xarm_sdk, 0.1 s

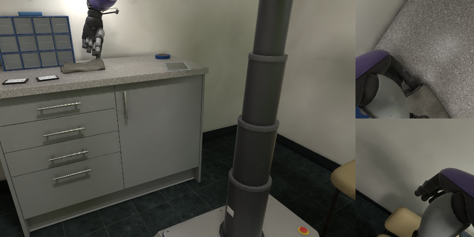R 660 77 1328, 0 0 -100, 100 0 0, 168, tips 26 -18 216, 37 182 218, 7 183 219, -22 184 213, -49 181 180. L -359 1070 974, -24 -64 -73, -1 -75 67, 48, tips 26 -31 218, 30 -134 220, 9 -76 130, -18 -70 116, -37 -68 104. Camera -663 -636 1231, 43 82 -39, 89 -46 0
right.set_servo_cartesian([660.1, 76.7, 1328.3, 179.9, -0.2, 90.0])
right.set_gripper_position(850)
right.move_thumb(26.2, -18.5, 216.2)
right.move_index(36.9, 182.4, 218.3)
right.move_middle(6.9, 183.1, 219.3)
right.move_ring(-21.9, 183.8, 212.8)
right.move_little(-49.1, 180.7, 180.0)
left.set_servo_cartesian([-359.4, 1070.4, 973.9, 137.5, 9.9, -9.9])
left.set_gripper_position(241)
left.move_thumb(26.0, -31.0, 217.9)
left.move_index(30.3, -133.6, 219.9)
left.move_middle(8.5, -76.3, 130.2)
left.move_ring(-17.5, -70.1, 115.8)
left.move_little(-37.0, -67.9, 104.0)

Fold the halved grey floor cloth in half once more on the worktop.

right.set_servo_cartesian([660.3, 76.8, 1328.3, 180.0, 0.0, 90.0])
left.set_servo_cartesian([-360.8, 1072.6, 978.5, 134.2, 12.0, -10.5])
left.set_gripper_position(239)
left.move_thumb(26.1, -31.1, 217.9)
left.move_index(28.3, -132.6, 219.9)
left.move_middle(9.3, -76.2, 130.0)
left.move_ring(-17.6, -70.1, 115.9)
left.move_little(-36.5, -68.0, 104.0)
